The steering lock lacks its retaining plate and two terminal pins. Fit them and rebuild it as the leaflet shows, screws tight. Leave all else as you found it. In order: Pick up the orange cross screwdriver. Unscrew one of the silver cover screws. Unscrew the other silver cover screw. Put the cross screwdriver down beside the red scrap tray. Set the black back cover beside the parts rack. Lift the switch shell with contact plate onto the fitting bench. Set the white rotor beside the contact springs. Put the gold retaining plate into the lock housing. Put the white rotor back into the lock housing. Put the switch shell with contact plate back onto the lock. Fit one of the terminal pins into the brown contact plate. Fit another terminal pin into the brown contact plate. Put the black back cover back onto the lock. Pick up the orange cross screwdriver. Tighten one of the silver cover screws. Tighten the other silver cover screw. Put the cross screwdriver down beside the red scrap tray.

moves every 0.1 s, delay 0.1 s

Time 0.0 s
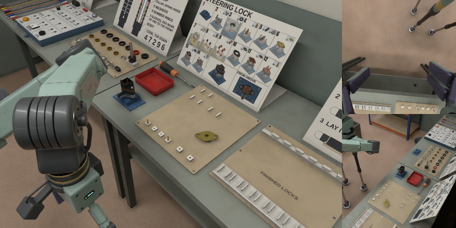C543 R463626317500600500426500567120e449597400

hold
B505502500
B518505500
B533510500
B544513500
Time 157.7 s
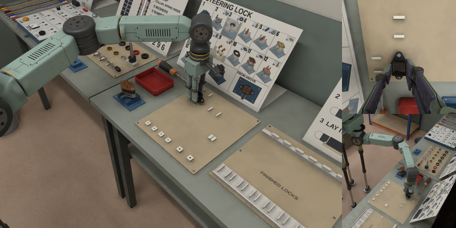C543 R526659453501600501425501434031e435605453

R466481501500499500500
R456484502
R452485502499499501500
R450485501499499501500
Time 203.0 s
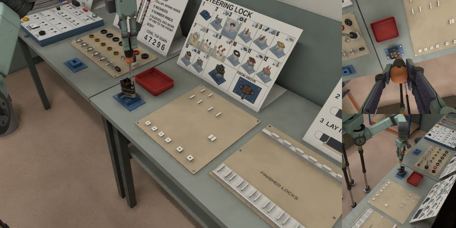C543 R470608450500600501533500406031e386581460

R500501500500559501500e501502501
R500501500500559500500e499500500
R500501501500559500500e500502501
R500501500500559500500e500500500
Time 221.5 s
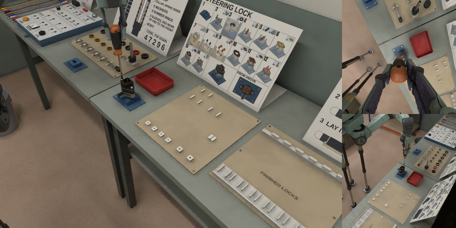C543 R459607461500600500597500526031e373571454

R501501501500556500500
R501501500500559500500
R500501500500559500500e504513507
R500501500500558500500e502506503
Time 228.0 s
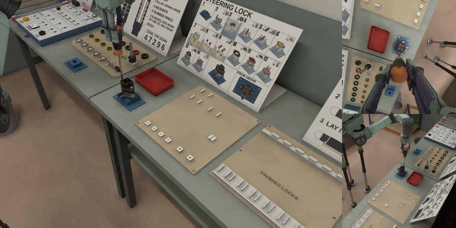C543 R460607461500600500441500419031e376581459

R500501500500559500500e500500500
R501501500500558500500e500499500
R500501500500559500500e501502501
R500501500501559500500e500500500
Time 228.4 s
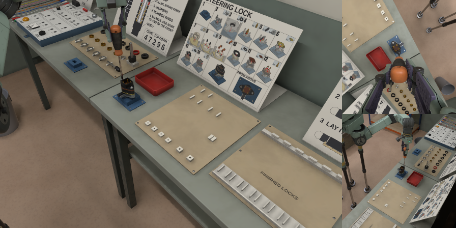C543 R460607461500600500400500493031e376581459

R500501500500559500500e500502501
R500501500500560500500e500500500
R500501500500559500500e502506503
R500501500500555500500
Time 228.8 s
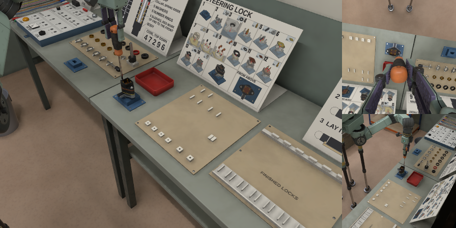C543 R460607461500600500431500572031e376581460

R500498500500534500500
R500496500500509500500
R500496499500478500500
R500497499500454500500
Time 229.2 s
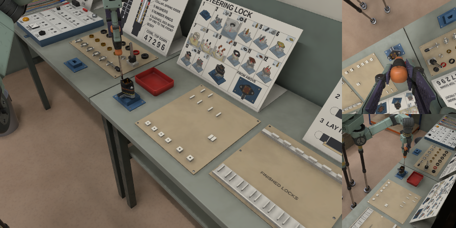C543 R460607461500600500475500597031e378585461

R500499500500443500500e490477488
R500500501500441500500e492480489
R500499501500441500500
R501499500500441500500
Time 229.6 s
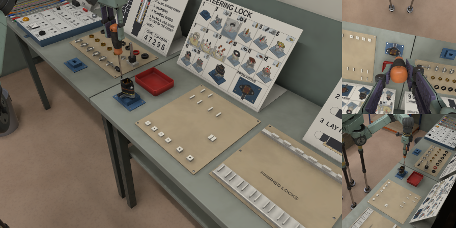C543 R460606461500600500415500553031e375577457

R500500500500442500500e497492495
R500500500501441500500e498497498
R500500500500441500500e499498499
R500499500500442500500e500501501
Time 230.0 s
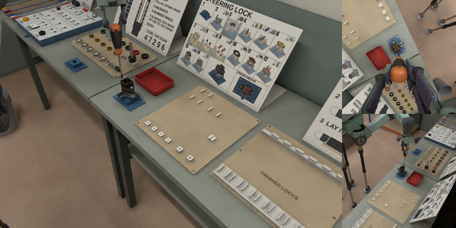C543 R460606461500600500402500478031e374572454

R500499500500442500500e500504502
R500500500500441500500e500500500
R500500501500441500500e500501500
R499500500500442500500e499499499
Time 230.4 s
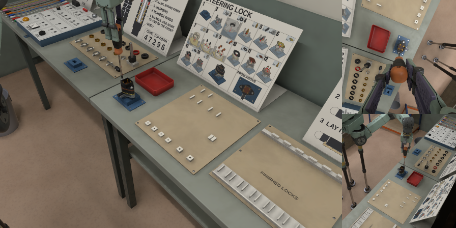C543 R460606461500600500464500407031e374572455

R500500500500441500500e499498499
R500500500500441500500e500501501
R500500500500441500500e500503501
R499500500500441500500e499499499
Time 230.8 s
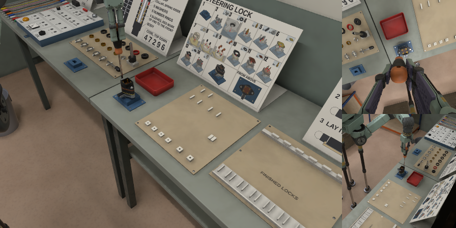C543 R460606461500600500547500412031e374572455

R499499500500441500500e499498499
R500499499500441500500e499498499
R500500500500441500500e501503502
R500500500500445500500e500500500
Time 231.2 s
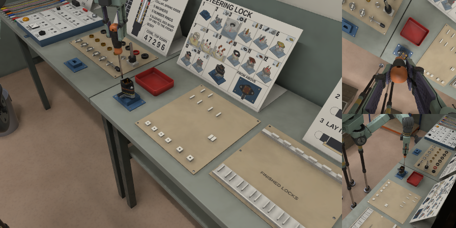C543 R460606461500600500598500480031e373572454

R500500500500465500500
R500500500500487500500
hold
R500500500
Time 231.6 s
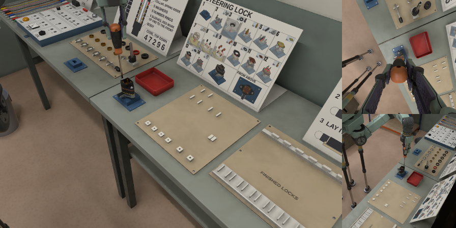C543 R460606461500600500595500532031e373571454

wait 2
R499500500
R499502500
R500505500500504500500
R500504500500524500500
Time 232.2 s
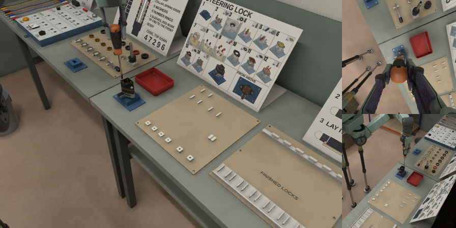C543 R459607461500600500595500532031e373571454

R501502500500546500500
R501501501500556500500
R500501501500558500500
R500501500500558500500e503512506
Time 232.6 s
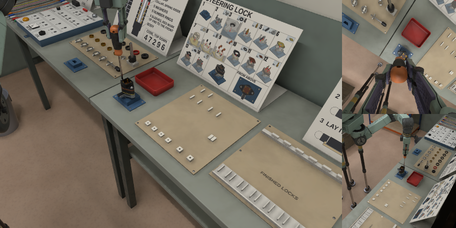C543 R460607461500600500594500466031e375578458

R500501500500559500500e501502501
R500501500500560500500e501502501
R500501501500559500500e500500500
R501501500500560500500e501502501
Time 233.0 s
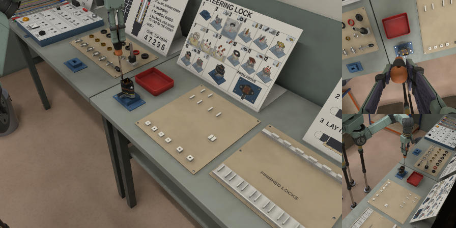C543 R460607461500600500535500406031e376581459

R501501500500559500500e501500500
R501501500500560500500e501499500
R500501500500558500500e500501500
R500501500500559500500e500500500
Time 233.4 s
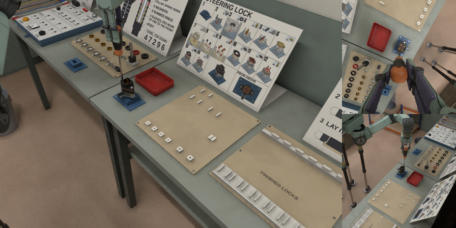C543 R460607461500600500451500413031e376581459

R500501500500560500500e501502501
R500501500500558500500e500499500
R500501499501559500500e500501500
R500501499501558500500e500501500
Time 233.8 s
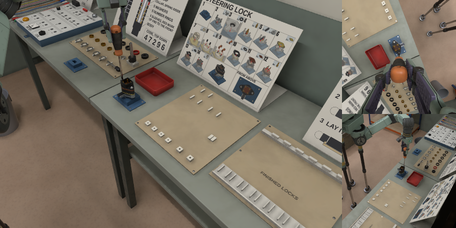C543 R460608461500600500402500482031e376581459

R501501500500559500500e500500500
R500501500500559500500e500501501
R500501500500558500500e499500500
R500501500500559500500e501504502
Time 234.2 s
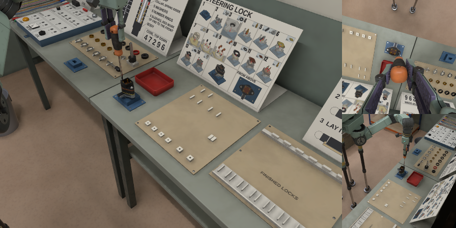C543 R460608460500600500424500565031e376581460

R500501500500554500500
R500498500500534500500
R500496500500510500500
R500495500500478500500
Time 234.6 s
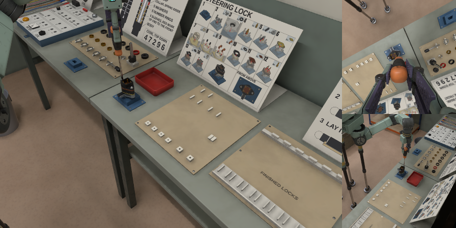C543 R460607461500600500476500597031e378584461

R500497500500453500500e492480490
R501499500500443499500
R501500500500442499500e493483491
R500500500500441500500
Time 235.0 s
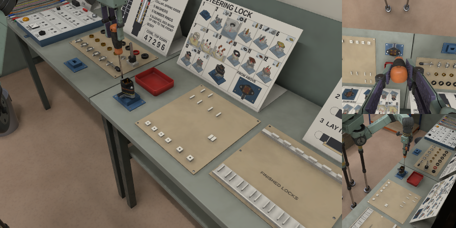C543 R460606461500600500421500561031e376578458

R500499500500442500500e496485491
R500499500500441500500e497492494
R500500501500442500500e499498498
R500500501500441500500e499498499
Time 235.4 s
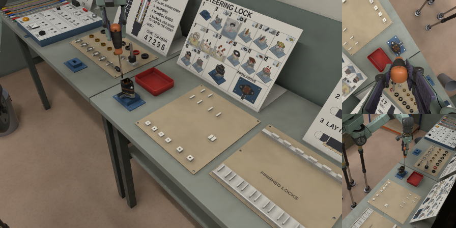C543 R460606461500600500402500478031e374572455

R500500500500442500500e499500500
R499500500500442500500e500503502
R500500500500443500500e499499499
R500500500500442500500e499499499
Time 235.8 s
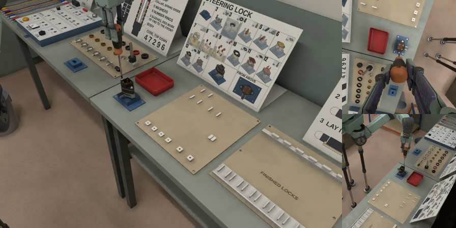C543 R460606461500600500454500411031e374572455

R499499500500442500500e500501501
R500499500500442500500e499500500
R500500500500441500500e500500500
R500500500500440500500e500503501
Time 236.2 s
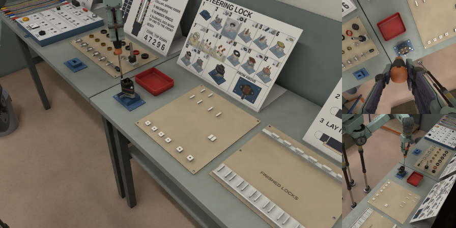C543 R460606461500600500538500407031e374572454

R499500500500441500500e499499499
R499500500500441500500e499498499
R500500499500440500500e499498499
R500500499500441500500e501503502
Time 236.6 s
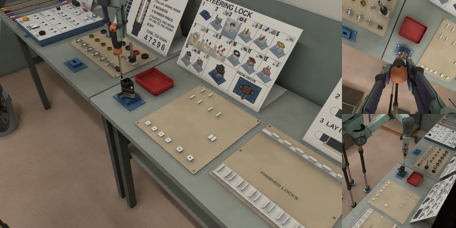C543 R460606461500600500595500470031e373572454

R500500500500445500500e499498498
R500499500500466500500
hold
R500500500500498500500
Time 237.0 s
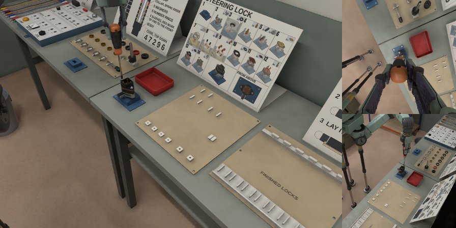C543 R460606461500600500595500533031e373571453

hold
hold
R500499501
hold
R500503501
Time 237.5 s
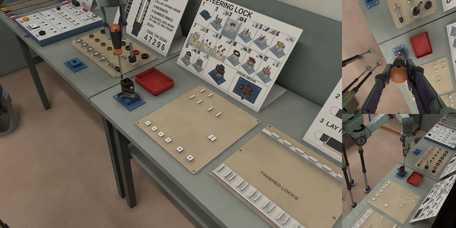C543 R460606461500600500594500533031e373570453

R500505500500504500500
R500504500500524500500
R501502500500546500500
R501501500500556500500
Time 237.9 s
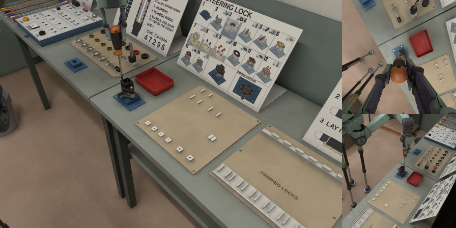C543 R460608461500600500598500518031e373573455

R501501500500559500500
R500501500500558500500e504513507
R500501500500559500500e501506503
R500501500500559500500e500502501
